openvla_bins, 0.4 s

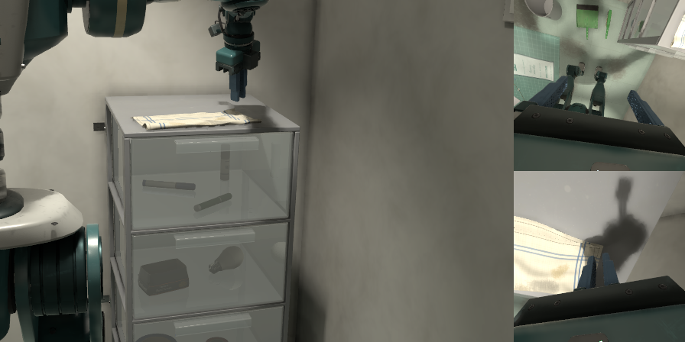R -44 -181 1596, -2 84 54, 58 -43 69, 14. L -429 -275 1163, -4 95 29, 95 -6 30, 110. Camera 564, 4 -95 -29

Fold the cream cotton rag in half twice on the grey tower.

135 130 114 112 164 166 55 128 128 128 128 128 128 255
